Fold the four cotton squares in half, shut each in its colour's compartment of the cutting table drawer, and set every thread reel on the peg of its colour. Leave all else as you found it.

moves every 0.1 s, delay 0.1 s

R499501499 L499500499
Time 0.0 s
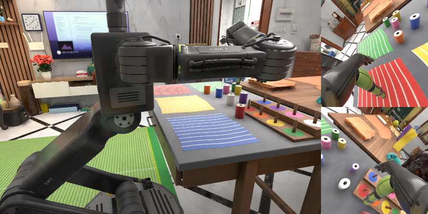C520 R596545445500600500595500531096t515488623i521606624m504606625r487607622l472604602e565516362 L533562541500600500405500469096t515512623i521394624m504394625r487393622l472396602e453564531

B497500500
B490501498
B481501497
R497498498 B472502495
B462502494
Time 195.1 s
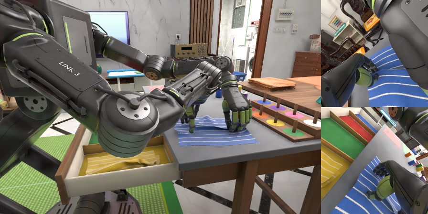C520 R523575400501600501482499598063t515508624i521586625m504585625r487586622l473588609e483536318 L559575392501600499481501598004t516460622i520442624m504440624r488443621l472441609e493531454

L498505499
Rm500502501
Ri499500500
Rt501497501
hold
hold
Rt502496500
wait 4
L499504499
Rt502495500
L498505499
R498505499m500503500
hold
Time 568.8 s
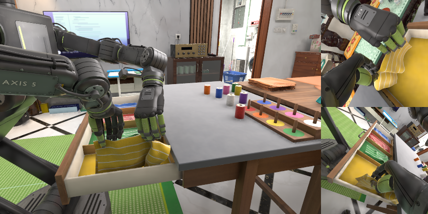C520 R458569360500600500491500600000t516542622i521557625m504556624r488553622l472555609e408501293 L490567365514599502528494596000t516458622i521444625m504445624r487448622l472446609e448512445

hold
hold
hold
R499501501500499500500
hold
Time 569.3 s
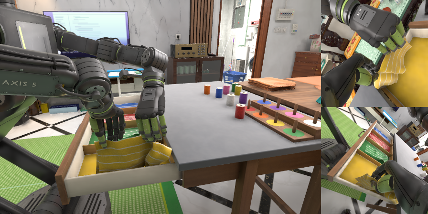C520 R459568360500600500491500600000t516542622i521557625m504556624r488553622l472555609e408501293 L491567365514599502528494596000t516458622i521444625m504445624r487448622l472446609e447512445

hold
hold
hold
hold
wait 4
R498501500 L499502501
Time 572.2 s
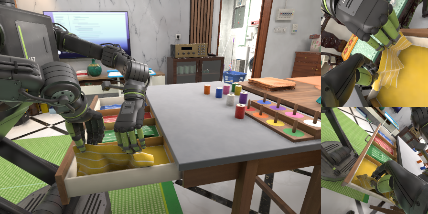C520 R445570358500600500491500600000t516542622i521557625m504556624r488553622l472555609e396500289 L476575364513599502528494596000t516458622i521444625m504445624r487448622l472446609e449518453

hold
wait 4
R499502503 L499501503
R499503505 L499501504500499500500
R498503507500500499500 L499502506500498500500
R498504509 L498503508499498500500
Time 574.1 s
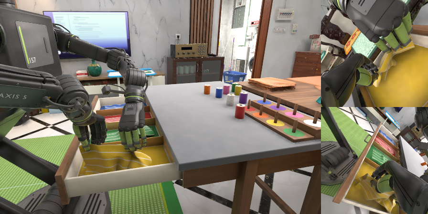C520 R442579372500600500490500600000t516542622i521557625m504556624r488553622l472555609e407503293 L474583377510600502514497599000t516458622i521444625m504445624r487448622l472446609e450524470

R497511510 L498509510499496501500
R497512510 L498510510499496501500
R498512510 L499509509500497501500
R498509508 L499507507500498500500
R498507506 L498506505
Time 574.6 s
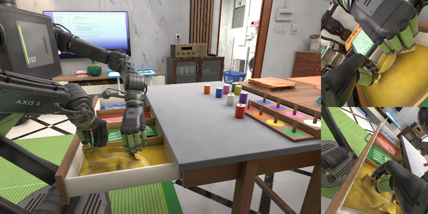C520 R441584377500600500491500600000t516542622i521557625m504556624r488553622l472555609e412506295 L474587382508600501508498600000t516458622i521444625m504445624r487448622l472446609e450526475

R499505504 L498505504500499500500
hold
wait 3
R499501502 L500501502
R499501503 L500501503499499500500
R499502504 L499501505499498500500
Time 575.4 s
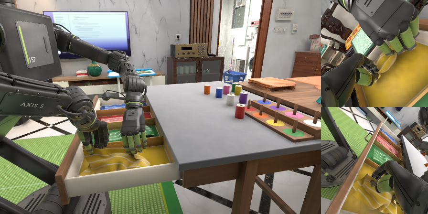C520 R441586378500600500491500600000t516542622i521557625m504556624r488553622l472555609e413507296 L474589383508600501506498600000t516458622i521444625m504445624r487448622l472446609e449527476

R499503505 L498502506500498500500
R499503505 L497503506500498500500
R498503505 L497502505500498500500
R498503505 L498502505500498500500
R498503505501500500500 L498502506499498500500
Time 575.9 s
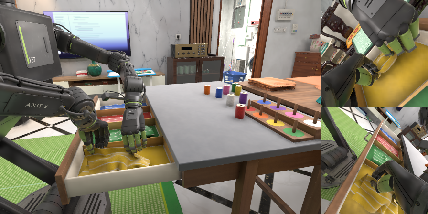C520 R441587381500600500491500600000t516542622i521557625m504556624r488553622l472555609e415507297 L473589386508600501503498600000t516458622i521444625m504445624r487448622l472446609e449527479

R498503505 L498502506499498500500
R498503505 L499502506500498500500
R499503505 L498503506500498501500
R499503505 L498503507500498500500
R498503505 L498503507500498500500
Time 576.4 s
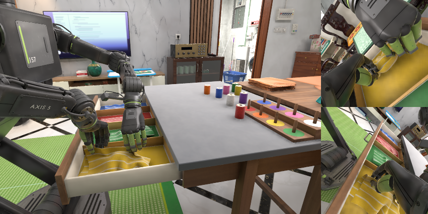C520 R440588383500600501490499600000t516542622i521557625m504556624r488553622l472555609e416509298 L472590389507600501499499600000t516458622i521444625m504445624r487448622l472446609e448528483

R498503504 L498502506500498500500
R498503504 L498502506500498500500
R498503505 L498503506499498500500
R498503506 L498503506499498500500
R498504505500499500500 L498502506500498500500
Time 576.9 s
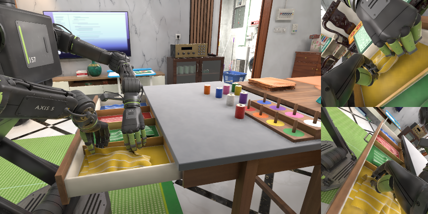C520 R440589385500600501490499600000t516542622i521557625m504556624r488553622l472555609e418510300 L471592392507600500495500600000t516458622i521444625m504445624r487448622l472446609e448528487

R498504505 L499502505
R499503505 L499503505500499500500
R499503505 L499503505500498500500
R499503505 L498503505
R498503506 L498503505500499500500
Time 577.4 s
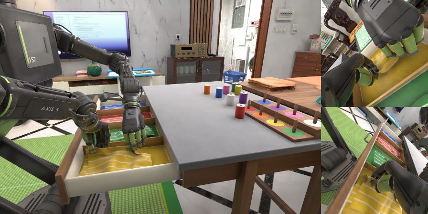C520 R439591388500600501490499599000t516542622i521557625m504556624r488553622l472555609e420511301 L471593394507600501492500600000t516458622i521444625m504445624r487448622l472446609e447529489

R498503506 L499503506500499500500e501497505
R498503506 L499503506500498500500
R498502505 L498502506
R498502505 L498502506499499500500
R499504505 L498503506
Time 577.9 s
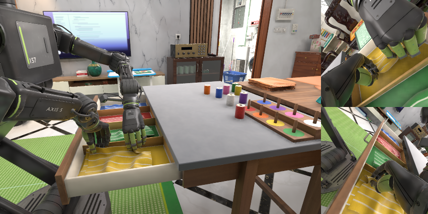C520 R438592390500600501490499599000t516542622i521557625m504556624r488553622l472555609e422513303 L471594397507600501489500599000t516458622i521444625m504445624r487448622l472446609e446529492

R499504505 L498504506500499500500
R499503505 L498504505500498500500
R499503504 L498503504
R500502503
hold
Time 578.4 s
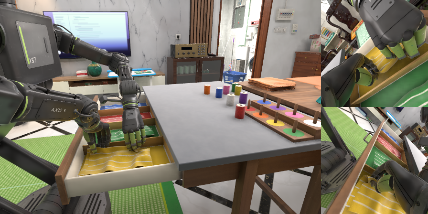C520 R438594392500600501490499599000t516542622i521557625m504556624r488553622l472555609e423514304 L470595399506600501487500599000t516458622i521444625m504445624r487448622l472446609e446530494

hold
hold
R499498500 L500498499
R500496499 L500495497
R500494497 L500492496
R500491496499501500500 L500490495
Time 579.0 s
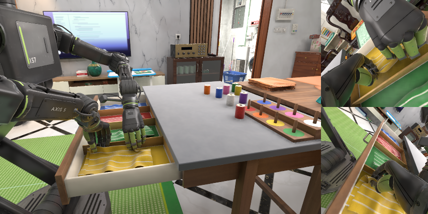C520 R439592392500600501490499599000t516542622i521557625m504556624r488553622l472555609e423513303 L470594399506600501487500599000t516458622i521444625m504445624r487448622l472446609e446529493

R501489495 L502487493500500499500
R502488494 L503485492
R502488492 L503485491500502500500
R501489490 L502487489501503500500
R502490489e492489493 L502488488501504500500
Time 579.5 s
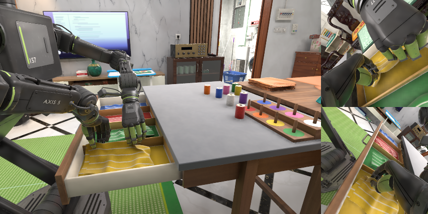C520 R440586388500600500491500600000t516542622i521557625m504556624r488553622l472555609e419509300 L472586394507600501489500599000t516458622i521444625m504445624r487448622l472446609e449525489

R502490489 L503488488500504500500
R503491489 L503489489500504500500
R503491489 L502488488500505500500
R502492489 L502489489500505500500
R501492491 L501491491500504500500
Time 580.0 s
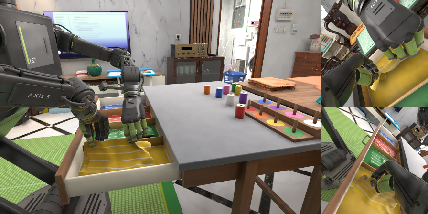C520 R441580381500600500491500600000t516542622i521557625m504556624r488553622l472555609e413505296 L473579387507600501497499600000t516457622i521444625m504445624r487448622l472446609e451522481

R500494494 L501494494
R500497497 L500496496500501500500
R501499500 L500498499
hold
hold
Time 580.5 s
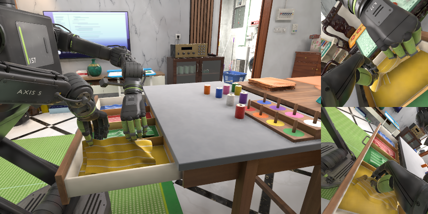C520 R442577379500600500491500600000t516542622i521557625m504556624r488553622l472555609e412504295 L474576384507600501501499600000t516457622i521444625m504445624r487448622l472446609e451521479

hold
hold
hold
hold
hold
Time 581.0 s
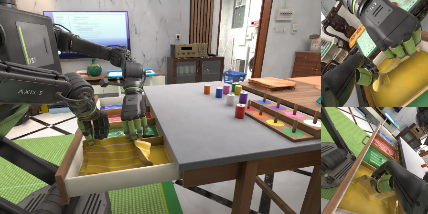C520 R442577379500600500491500600000t516542622i521557625m504556624r488553622l472555609e412504295 L474576384507600501501499600000t516457622i521444625m504445624r487448622l472446609e451521479

hold
hold
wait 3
R499501500 L499502499
R499502499 L499503498
R499504499 L499505497e501498495
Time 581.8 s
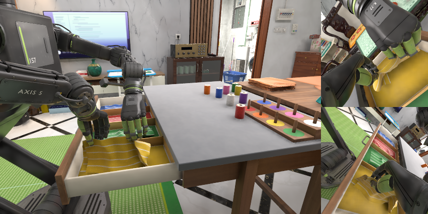C520 R442578379500600500490500600000t516542622i521557625m504556624r488553622l472555609e411504295 L474577384507600501501499600000t516457622i521444625m504445624r487448622l472446609e451521479

R500505499 L500507496500501499500e500498494
R500507498 L500508496
R499508497 L500509495
R499508496 L500510496
R499507496 L500509496t501494498
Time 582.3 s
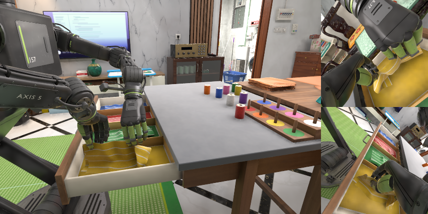C520 R442581377500600500490500600000t516542622i521557625m504556624r488553622l472555609e411505295 L474581381507600501501498600000t516457622i521444625m504445624r487448622l472446609e451523475

R499507497 L500510496
R499508497 L499510495499500500500
R499507497 L499508496
R499506498 L499506497
R500504499 L499505498
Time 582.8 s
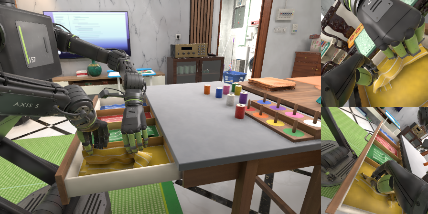C520 R442584375500600500490500600000t516542622i521557625m504556624r488553622l472555609e410506294 L474586378507600501502499600000t515457622i521444625m504445624r487448622l472446609e450525472

R500503499 L499504498t501494498i499507498
L499503499
hold
R499501501 Lt502493498m500501500r500501500
Ll500501500
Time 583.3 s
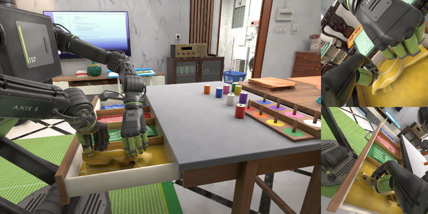C520 R442585374500600500491500600000t516542622i521557625m504556624r488553622l472555609e410506294 L474587377507600501501499600000t514457623i521444625m504446624r487449622l472447609e449526471

hold
Li499507498m500501500
Lt502492498
Lt502492497
Li500508497m500501500r500501500l500501500
Lt502491497
hold
Lr500501500
Lm500501500l500501500
Li499509497
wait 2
Lr500501500
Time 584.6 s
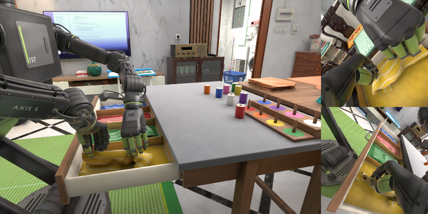C520 R442585374500600500491500600000t516542622i521557625m504556624r488553622l472555609e410506294 L474587377507600501501499600000t513457623i522445626m504448624r487451622l472449609e449526471

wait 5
Lt503492497i499508497r500499500
Lt502498499i499503498m500497500r500495500l500496500
L500500501t502510501i499493500m500490501r500487500l501490500
L500499501i500495500m500492501r501493499l500489500
L502495502500499500500t502519501i500486500m500487501r500485500l500487500
L504491502t500508501i500494500m500495500r500493500l500492500
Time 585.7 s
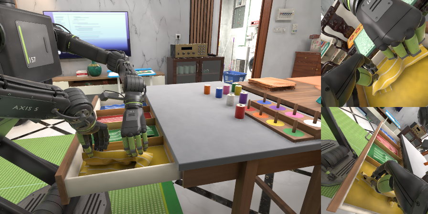C520 R442585374500600500491500600000t516542622i521557625m504556624r488553622l472555609e410506294 L475586377507600501501499600010t515465624i521440625m504440625r488442621l473439609e450525471

L505489500t500509500i500492500m500492500r500489500l500491500
L506491499500499501500i500496500r500494500l500493500
L509495499500497503500
L512498500499496504500t500502500i500498500m500498500r500498500
L510500500499496503500
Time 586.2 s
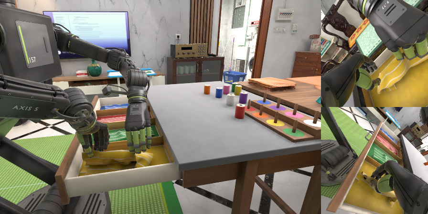C520 R442585374500600500491500600000t516542622i521557625m504556624r488553622l472555609e410506294 L479582377504600501498499600030t515476624i521430625m504431625r488430622l472428609e450524469

L508501501499496502500
L506502501500497502500
L504501500500498501500
hold
hold
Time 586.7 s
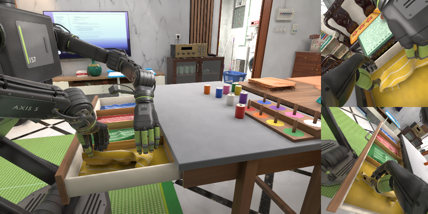C520 R442585374500600500491500600000t516542622i521557625m504556624r488553622l472555609e410506294 L483582377500600500492500600031t515476624i521430625m504430625r488430621l472428609e450524468

L499501501
hold
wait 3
L500501500502499500500
L500502499504499501500
L499502499505499501500
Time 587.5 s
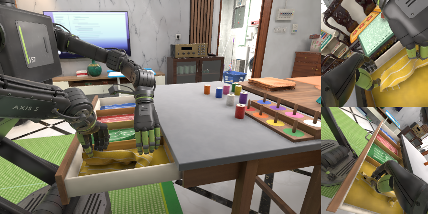C520 R442585374500600500491500600000t516542622i521557625m504556624r488553622l472555609e410506294 L483583377500600503491497600031t515476624i521430625m504430625r488430621l472427609e450523466

L499503499506498500500
L499504498508497501500
L499505498509497501500t500497500i500502500m500501500r500501500l500501500
L499506498510498501500t500492499i500504500m500502500
L500506498509498501500t500497500i500501500m500501500
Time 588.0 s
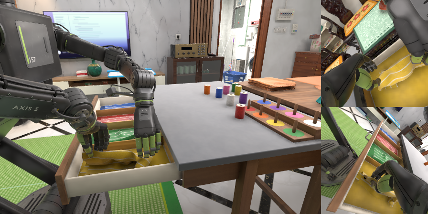C520 R442585374500600500491500600000t516542622i521557625m504556624r488553622l472555609e410506294 L483585376497598519487481597028t515474624i521432625m504431625r488430621l472428609e449520457

L500505498508498501500t500502500
L500505499507498500500
L499506500505499500500
L499506502502499500500
L498506503501499500500
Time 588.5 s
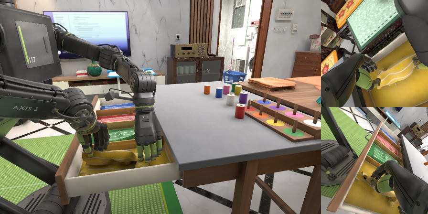C520 R442585374500600500491500600000t516542622i521557625m504556624r488553622l472555609e410506295 L483588376495595529485470594029t515476624i521431625m504431625r488431621l472428609e447520449

L499506503
L499506502
L499506501
L499506502
L499506502
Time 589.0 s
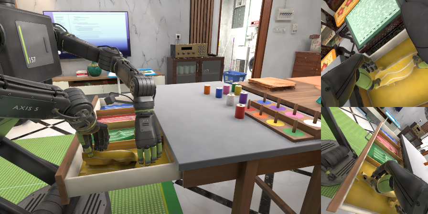C520 R442585374500600500491500600000t516542622i521557625m504556624r488553622l472555609e410506295 L482591377495595530484470594030t515476624i521431625m504431625r488431621l472428609e446521449

L499506502
L498506502
L498505502
L499504502
L499503502e501496498
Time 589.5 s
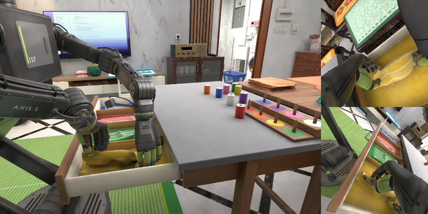C520 R442585374500600500491500600000t516542622i521557625m504556624r488553622l472555609e410506295 L482594378495595530484470594029t515476624i521431625m504432625r488431621l472428609e446523449

Le501496498
hold
hold
Lt500499500i500501500m500501500r500502500l500502500
Lt500497500i500502500r500506500l500506500
Lt501492499i500504499m500502500
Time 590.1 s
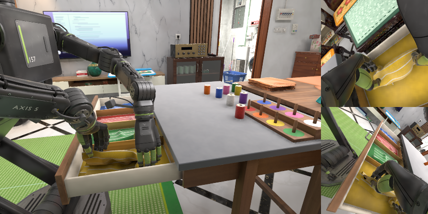C520 R442585374500600500491500600000t516542622i521557625m504556624r488553622l472555609e410506295 L482594378495595530484470594028t515475624i521432625m504432625r488433621l472430609e446522449

Lt501488497i500507498m500503499r500505500l500505500
Lt501489497m500504499r500503500l500503500
Lt500492498i500505499
Lm500502500r500502500l500502500
Li500502500m500502500l500502500
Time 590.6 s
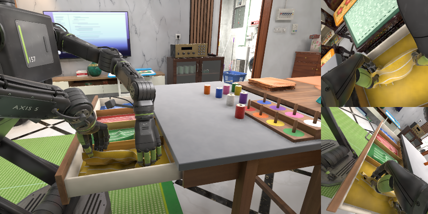C520 R442585374500600500491500600000t516542622i521557625m504556624r488553622l472555609e410506295 L482594378495595530484470594009t516462621i521440623m504436624r488439622l472436609e446522449

L499500501t500498500i500502500m500502500r500502500l500502500
Lt500498500i500502500m500503500r500502500l500502500
L499500500t500498500i500502500r500502500l500502500
L499500500t500498500i500502500m500502500r500502500l500502500
Lt500497500i500503500m500502500r500502500l500503500
Lm500502500r500503500
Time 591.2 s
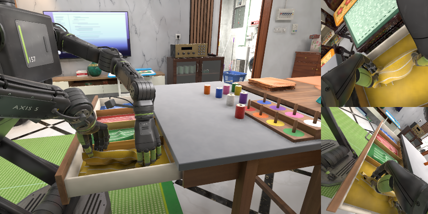C520 R442585374500600500491500600000t516542622i521557625m504556624r488553622l472555609e410506295 L482594378495595530484470594003t516459621i521443624m504439624r488441622l472439609e446522449

Li500502500m500502500l500502500
Lt500497499i500503499m500503499r500503500l500502500
Ll500502500
Lt500496499l500502500
hold
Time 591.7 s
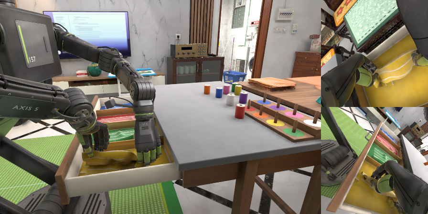C520 R442585374500600500491500600000t516542622i521557625m504556624r488553622l472555609e410506295 L482594378495595530484470594000t516458622i521444624m504443624r488445622l472443609e446522449

Li499503499m500501500r500501500
Li499504499
Ll500501500
Lm500502500r500501500
Lt500496499i500505499
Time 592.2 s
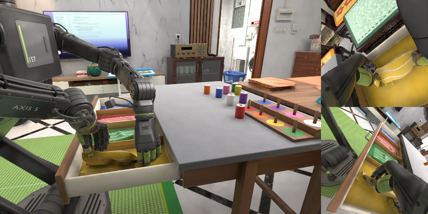C520 R442585374500600500491500600000t516542622i521557625m504556624r488553622l472555609e410506295 L482594378495595530484470594000t516458622i520444624m504443624r488446622l472444609e446522449

hold
Lt500495499r500501500l500501500
Lt501494498i500505499m500502500
Lr500501500l500502500
Li500506498r500501500
Lt501493497m500503499r500502500
Ll500501500
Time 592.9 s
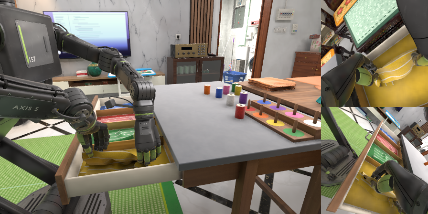C520 R442585374500600500491500600000t516542622i521557625m504556624r488553622l472555609e410506295 L482594378495595530484470594000t516458623i521445625m504445624r488449622l472447609e446522449

hold
hold
hold
hold
hold
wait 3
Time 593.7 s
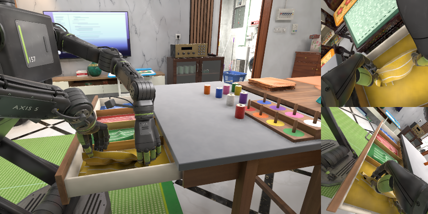C520 R442585374500600500491500600000t516542622i521557625m504556624r488553622l472555609e410506295 L482594378495595530484470594000t516458622i521445625m504445624r488449622l472447609e446522449

hold
hold
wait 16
L499500501
R500499500 L499497501499500500500
R500497500 L500494501498501500500
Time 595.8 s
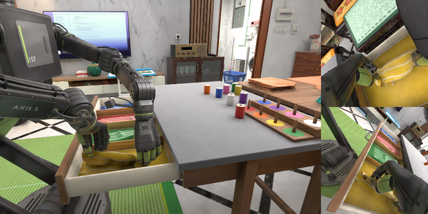C520 R442585374500600500491500600000t516542622i521557625m504556624r488553622l472555609e410506295 L482593378495595529484470594000t516458622i521446625m504445624r488449622l472447609e446522450

R500495500 L501491501496501499500
R499494499 L500488502494501499500
R499491498499500501500 L500484502492501499500
R500489498 L500482502491502499500
R501489498 L501481501491502499500
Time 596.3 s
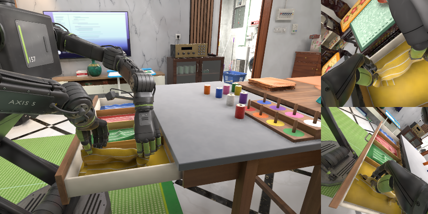C520 R443581373499600499491500600000t516542622i521557625m504556624r488553622l472555609e409504294 L483585377498598518486482597000t515458622i521446625m504446624r488449622l472447609e450521459

R500489497 L501481500492502499500
R500488496 L501481499493502499500
R500487495 L502482498495502499500e504492507
R501487495 L502483498496502500500e504491503
R501487495 L502482498496502500500
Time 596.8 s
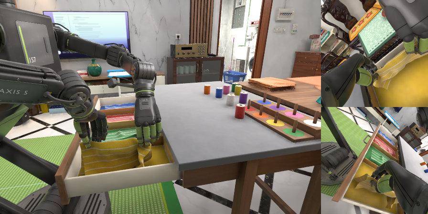C520 R443574370499600500491500600000t516542622i521557625m504556624r488553622l472555609e405502292 L484575376500600506490494599000t515458622i521446625m504446624r488449622l472447609e452518465

R501488497 L502484498496501500500
R501490497 L502488499497501500500
R501493498 L501491499497501500500
R500495499 L500494499498501500500
L499497500
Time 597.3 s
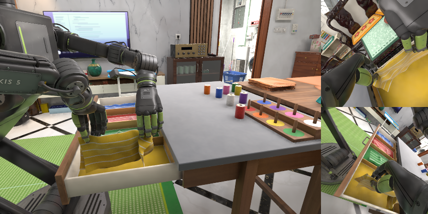C520 R444568368499600499491500600000t516542622i521557625m504556624r488553622l472555609e403501291 L485569375500600500492500600000t515458622i521446625m504446624r488449622l472447609e452517466

L499499500
hold
hold
hold
hold
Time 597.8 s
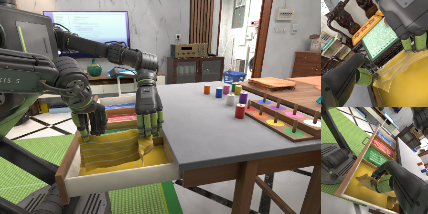C520 R444568368499600499491500600000t516542622i521557625m504556624r488553622l472555609e403501291 L485568374500600500492500600000t515458622i521446625m504446624r488449622l472447609e452516466

L499500501500500499500
hold
hold
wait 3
R500498498 L500498499499500500500
R500495496 L500494496498500500500
